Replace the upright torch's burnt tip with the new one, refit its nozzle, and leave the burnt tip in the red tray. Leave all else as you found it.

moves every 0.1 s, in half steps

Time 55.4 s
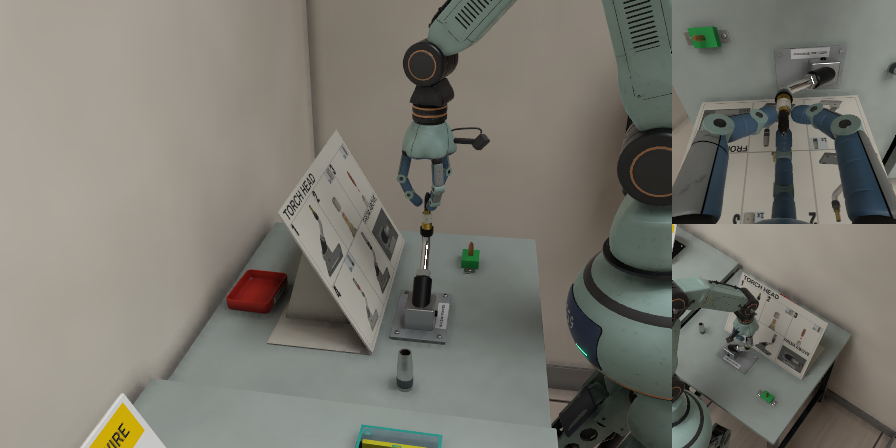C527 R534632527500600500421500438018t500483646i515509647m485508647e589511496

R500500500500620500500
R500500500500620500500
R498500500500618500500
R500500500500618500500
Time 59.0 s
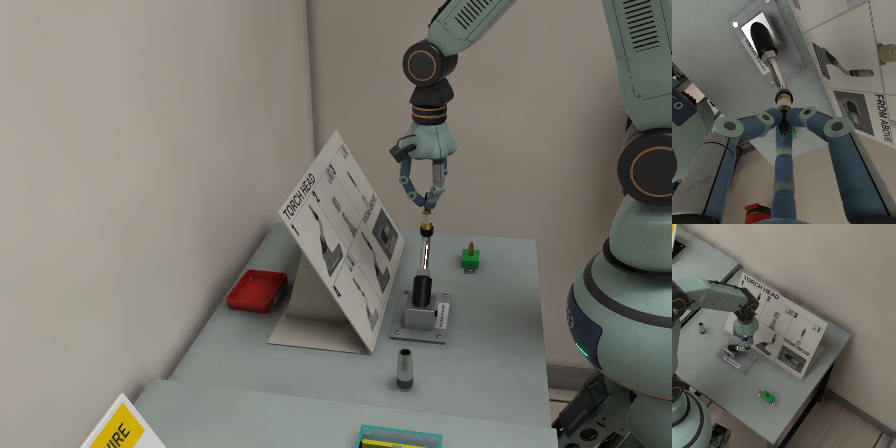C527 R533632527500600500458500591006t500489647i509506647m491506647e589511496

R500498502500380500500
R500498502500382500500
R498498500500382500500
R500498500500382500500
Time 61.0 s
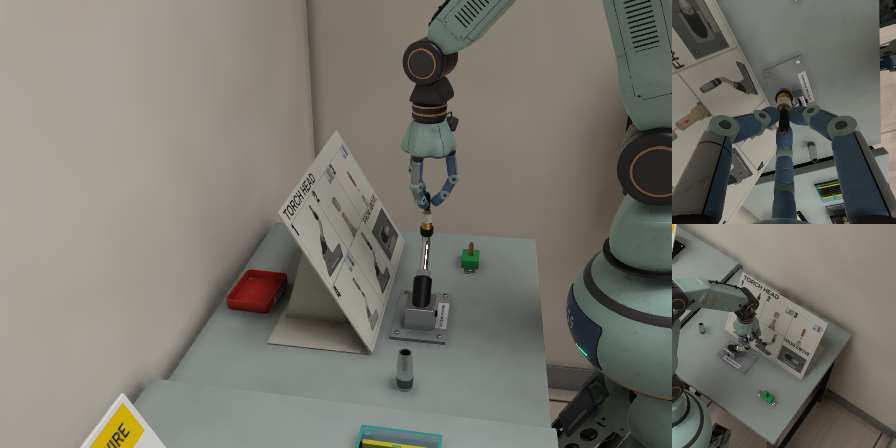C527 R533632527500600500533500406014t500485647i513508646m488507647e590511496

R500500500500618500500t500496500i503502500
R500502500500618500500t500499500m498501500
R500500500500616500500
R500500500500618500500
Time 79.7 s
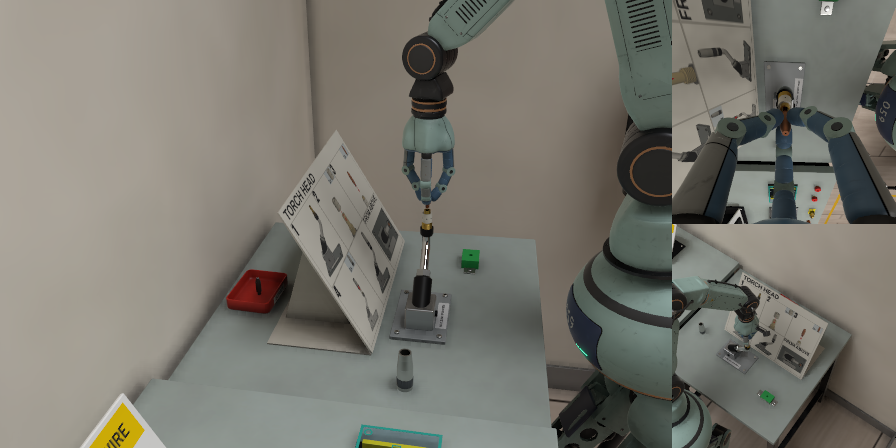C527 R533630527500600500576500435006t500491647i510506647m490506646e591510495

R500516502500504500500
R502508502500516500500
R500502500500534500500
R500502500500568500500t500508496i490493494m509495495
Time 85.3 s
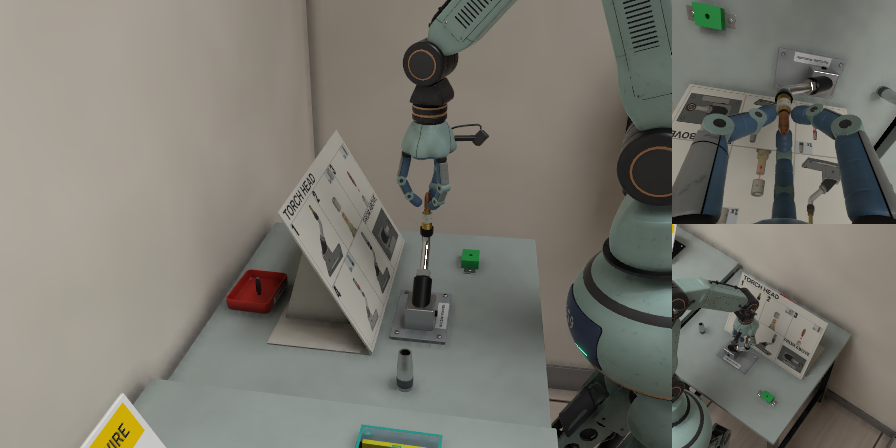C527 R534632527500600500456500410019t500482647i515509646m485509646e589511496

R500500500500382500500
R500500500500382500500
R500500500500380500500
R500500500500380500500
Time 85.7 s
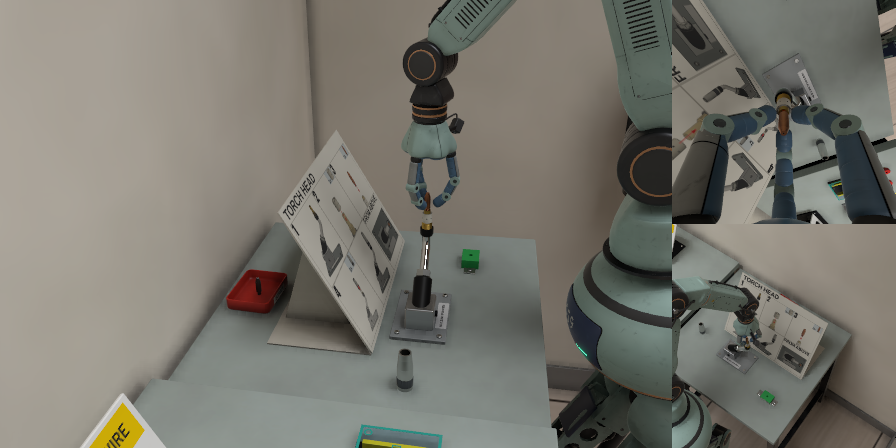C527 R534632527500600500543500410019t500482647i515509646m485509646e589511496

R500500500500390500500
R500500500500430500500
R500500500500474500500
hold
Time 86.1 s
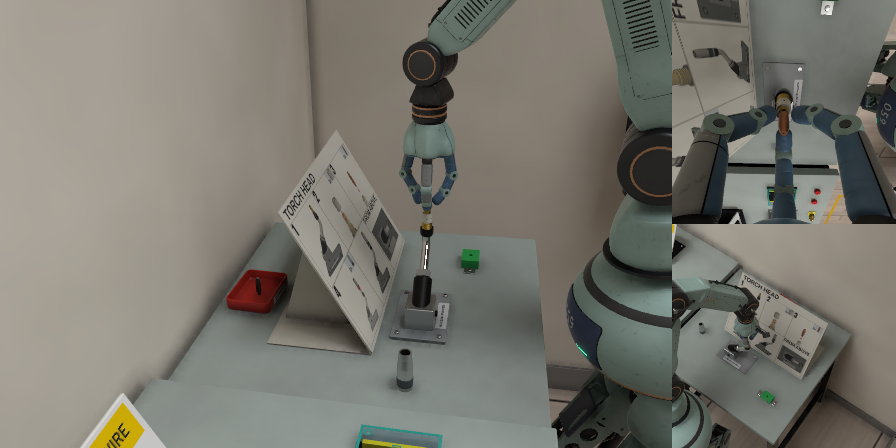C527 R534632527500600500577500436019t500482647i515509646m485509646e589511496

hold
R500500500500504502500t500505500i496498500m504498500
R500498500500506500500
R500498500500508500500t500505500i496497500m504498500
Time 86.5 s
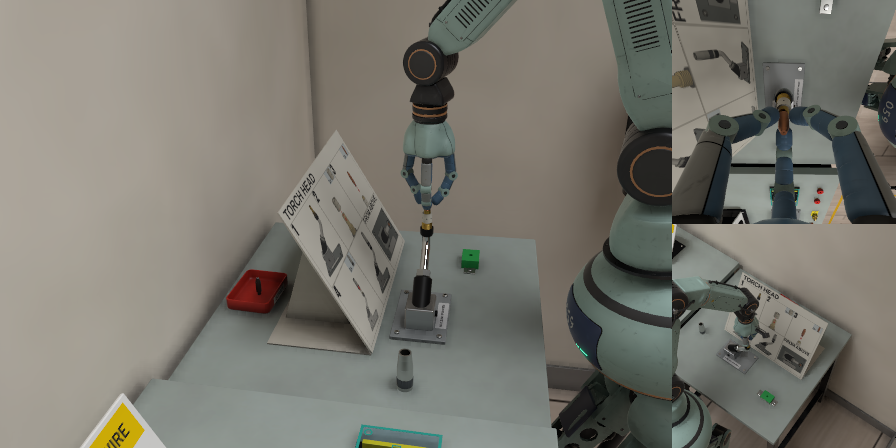C527 R534632527500600500575500433012t500487647i512507647m488507646e590511496

R500500500500514500500t500505500i496497500m504497500
R500502500500550500500t500505500i496497500m504497500
R500502500500590500500t500501500i499499500m500499500
R500502500500608500500t500504497i495498497m504497497
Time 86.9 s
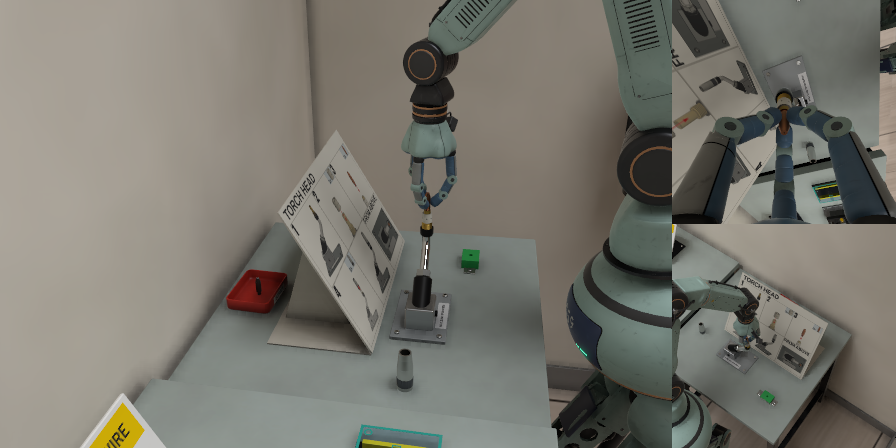C527 R533632527500600500536500407008t500488648i511505647m489506647e590511496

R500500498500610500500t500507495i490496494m508495494
R498500498500612500500t500509495i488495493m511493493
R498500500500610500500
R500500500500610500500m509494495
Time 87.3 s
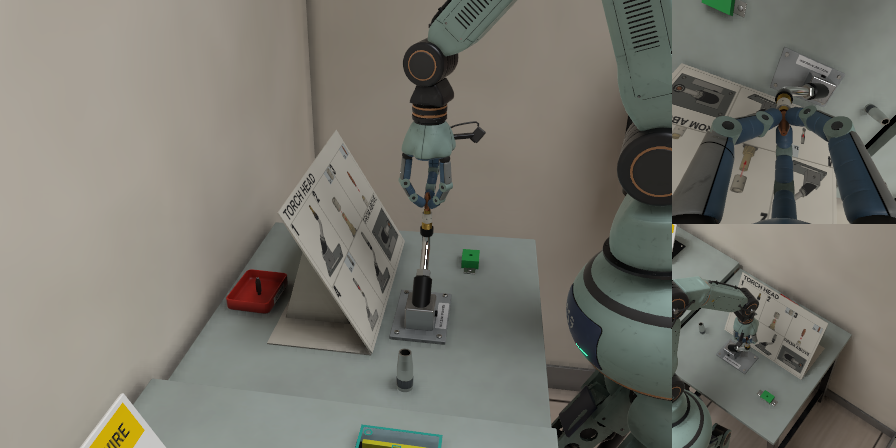C527 R533632527500600500455500411006t500489646i510505646m491506646e589511496

R500500500500612500500
R500500500500610500500i489496494
R500500500500610500500
R498500500500610500500
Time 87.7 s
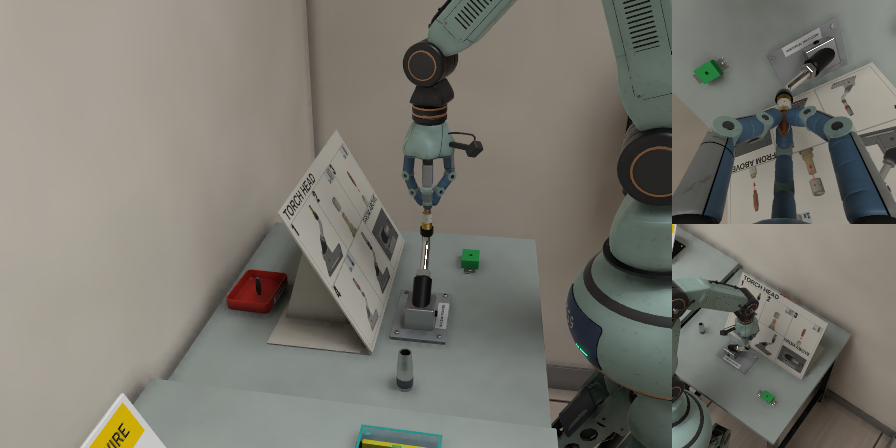C527 R534632527500600500404500474006t500489646i510505646m490506646e589511496

R498500500500610500500
R500500500500612502500
R500500500500610502500
R500500500500610500500
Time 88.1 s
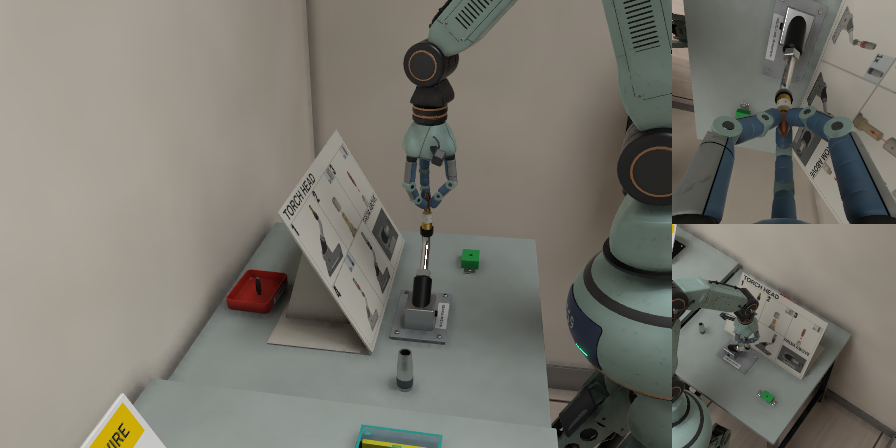C527 R533632527500600500416500554006t500489646i510505646m490506646e589511496

R500500500500610500500
R500500500500610500500
R500500500500610500500
R500500500500612500500
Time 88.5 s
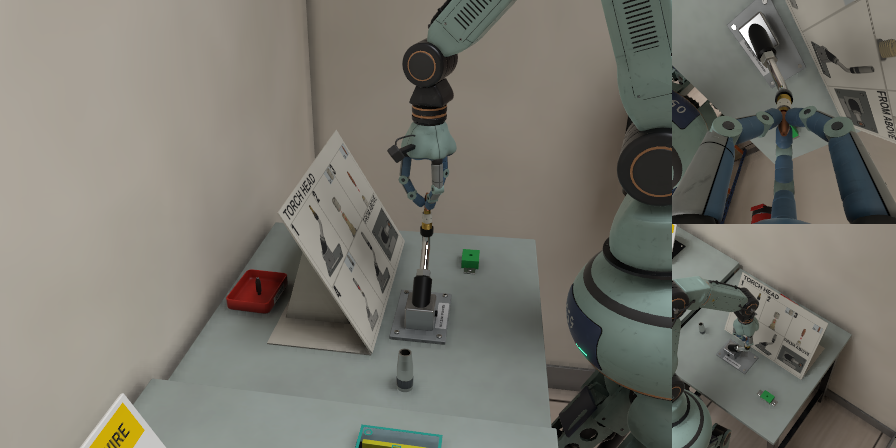C527 R533632527500600500483500599006t500489646i510505646m490506646e589511496

R500500500500612500500
R500500500500610500500
R500500500500610502500
R500500500500610502500
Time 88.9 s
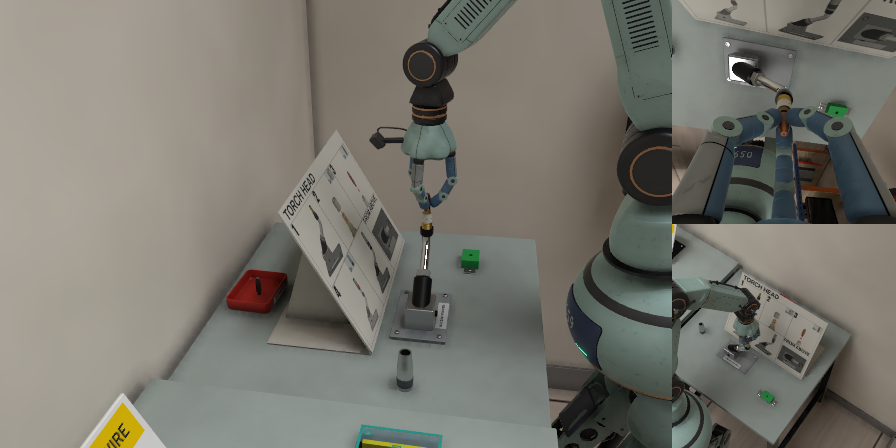C527 R533633527500600500562500578006t500489646i509505646m490506646e589511496

R500498500500610500500
R500500500500610500500
R498500498500610500500
R500500498500612500500
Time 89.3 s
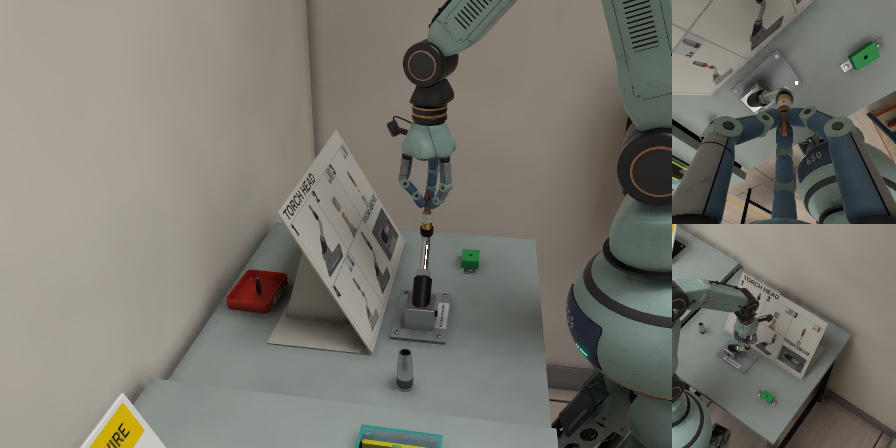C527 R533633527500600500600500507006t500490646i510505646m491506646e589511496

R500500500500604500500t500506497i491497496m507495496
R500500500500560500500t500502499i497499499m502498499
R500500498500504500500t500499500i501500500m499500500
R500498498500446500500t500497500i503501500m497501500
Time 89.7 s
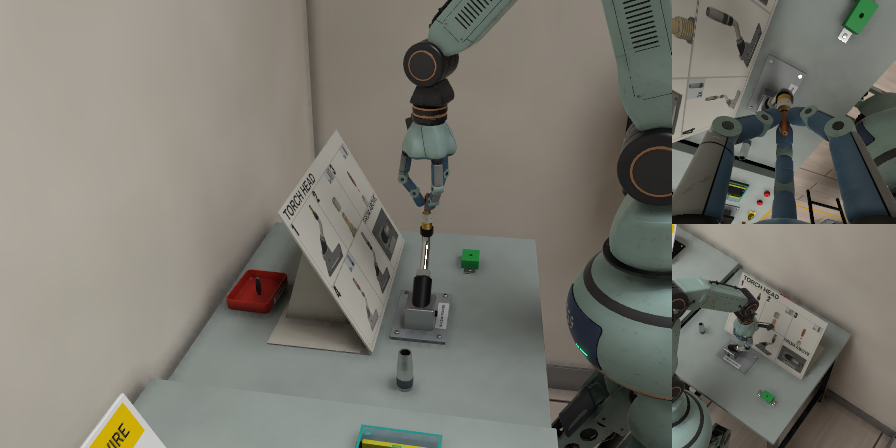C527 R533632527500600500598500479009t500488647i511506647m490506646e589511496

R500500500500402500500t500495500i503502500m496502500
R500500500500384500500
R500500500500380500500
R500500500500380500500i501501500
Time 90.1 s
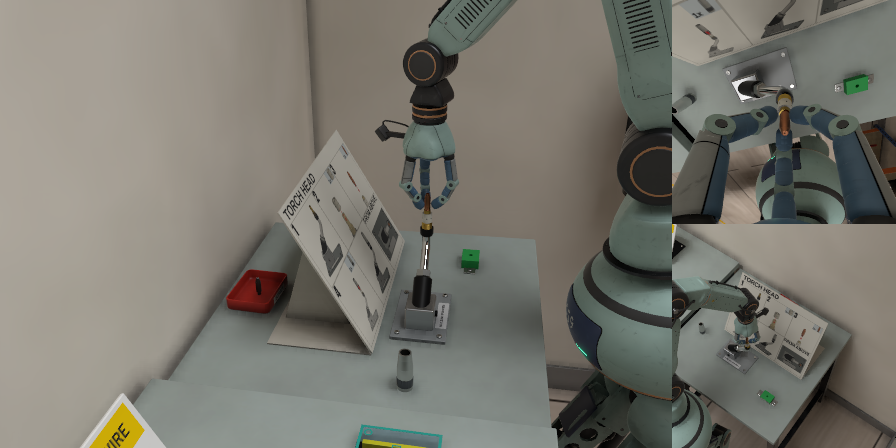C527 R533632527500600500579500561016t500484646i514507647m486508646e589511496

R500500500500382500500t500499500i501501500m499500500
R500500500500382500500i501501500
R500500500500380500500m499500500
R500500500500380500500
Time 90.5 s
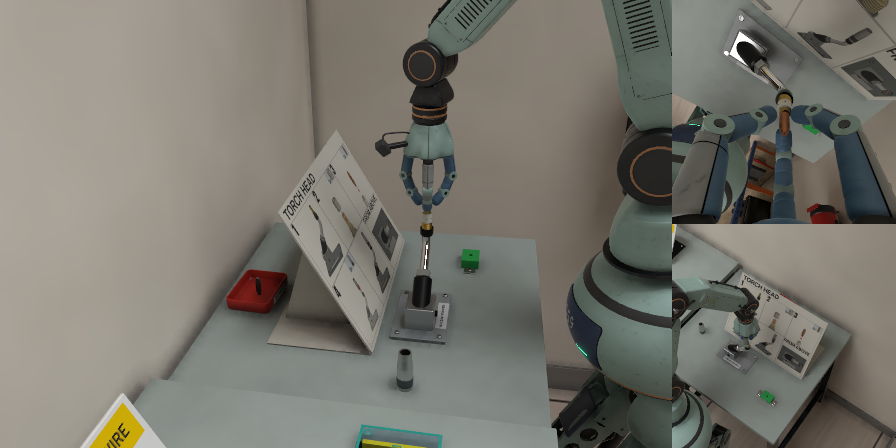C527 R533632527500600500502500600018t500483646i514508647m485508646e589511496

R500500500500382500500
R500500500500382500500
R500500500500380500500
R500500500500382500500
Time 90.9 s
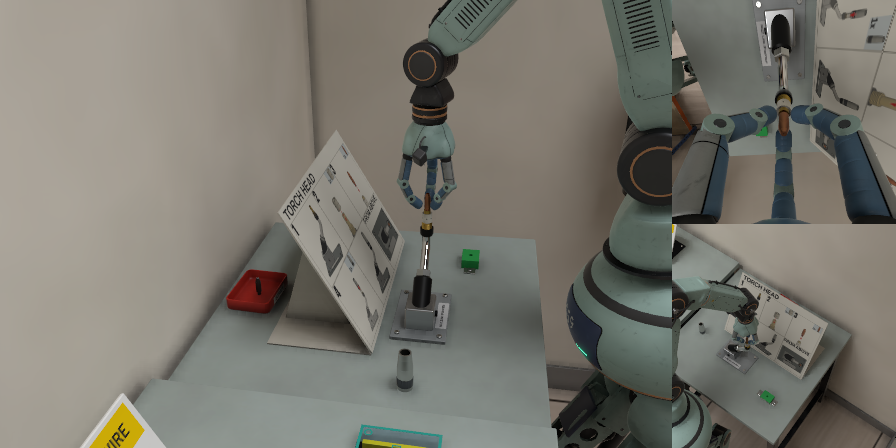C527 R533632527500600500423500564018t500483646i515508647m485508646e589511496

R500500500500380500500
R500500500500380500500
R500502500500382500500
R500500500500382500500
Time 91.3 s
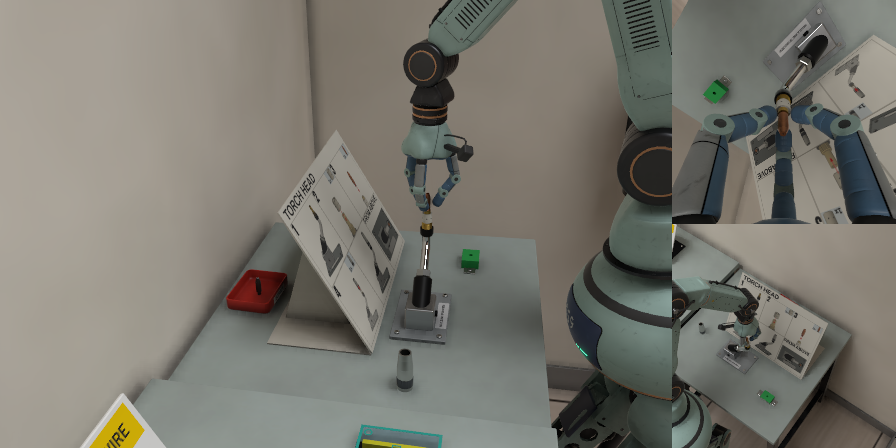C527 R533633527500600500402500480018t500483646i515508647m485508646e589511496

R500500500500380500500
R500500500500380500500
R500500500502382500500
R500500500502380500500
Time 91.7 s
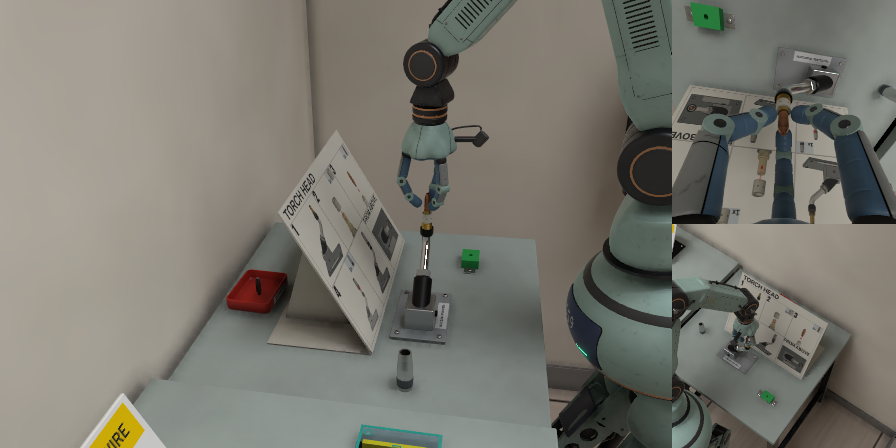C527 R533632527500600500455500411018t500483646i515508647m485508646e589511496

R500500500500380500500
R500500502500382500500
R500498502500380500500
R500498500500382500500
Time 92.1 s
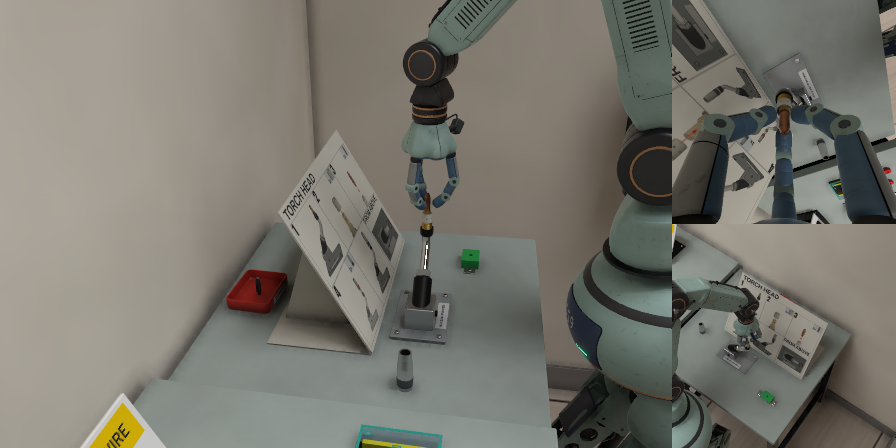C527 R533632527500600500542500409018t500483646i515508647m485508646e589511496

R500500498500390500500
R500500500500432500500
R500500500500476500500
hold
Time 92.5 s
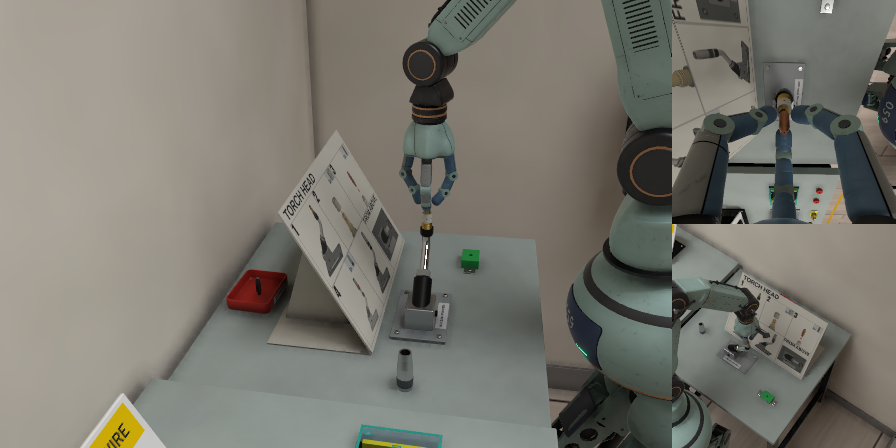C527 R533632527500600500576500434018t500483646i515508647m485508646e589511496

hold
R500500500500502500500t500505500i495497500m504498500
R500500500500506500500
R500500500500508500500t500505500m504498500
R500500500500516500500t500505500i495497500m504498500
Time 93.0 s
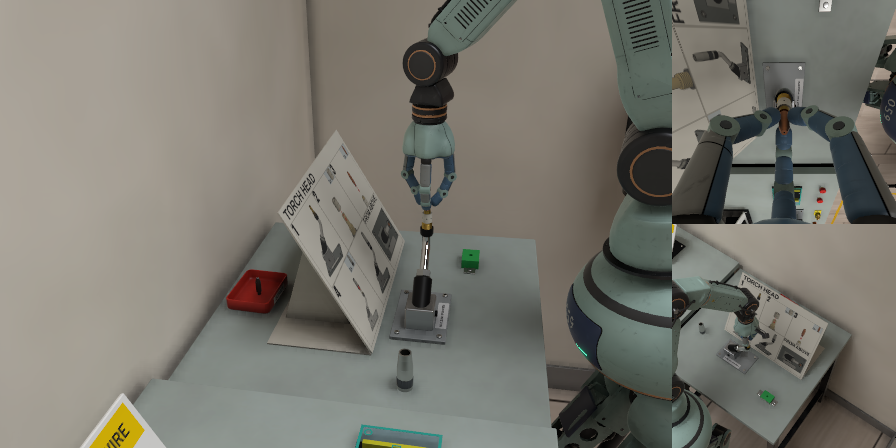C527 R533632527500600500573500432010t500487647i511506647m488507647e589511496

R500500500500554500500t500501500i499499499m504498500
R500502500500594500500m504498500
R500502500500614500500t500504498i494497497m503498498
R500502500500620500500t500507496i489495495m506495495
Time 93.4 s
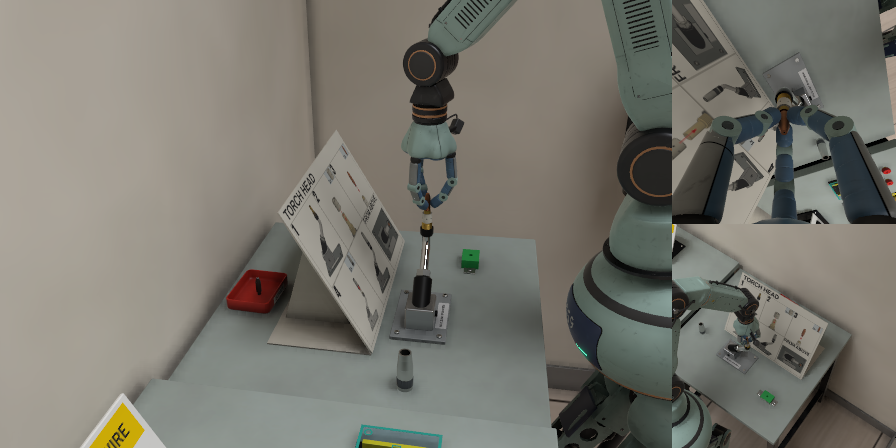C527 R533632527500600500521500402008t500488647i511505647m491506647e589511496

R500502500500620500500t500511495i486493493m510493493
R500500500500618500500t500510495
R500500500500620500500
R500500498500620500500
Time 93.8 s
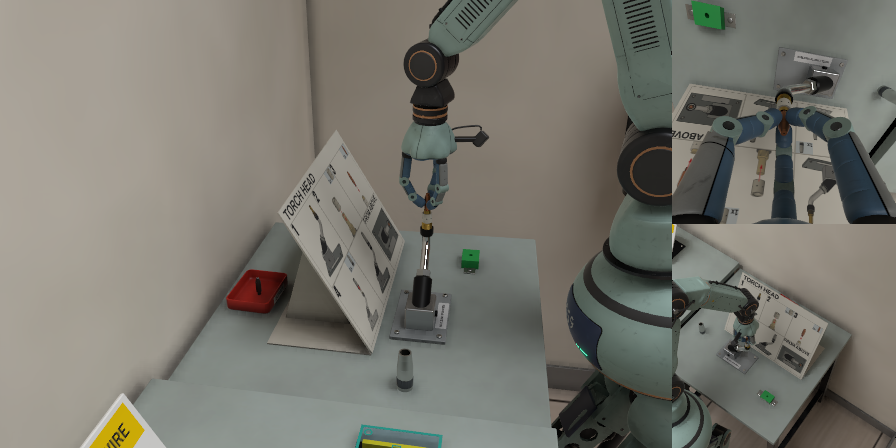C527 R534633527500600500437500422006t500489646i510505647m491505646e589511496

R500500498500620500500
R500500500500618500500
R500500500498618500500
R500500500498620500500
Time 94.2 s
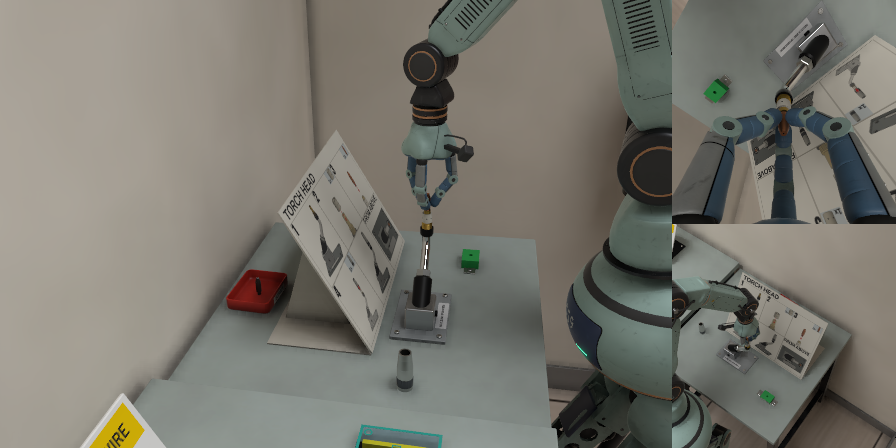C527 R534633527500600500400500502006t500489646i509505647m490505646e589511496

R500500500500618500500
R500500500500620500500
R500500500500620500500
R498500500500620500500
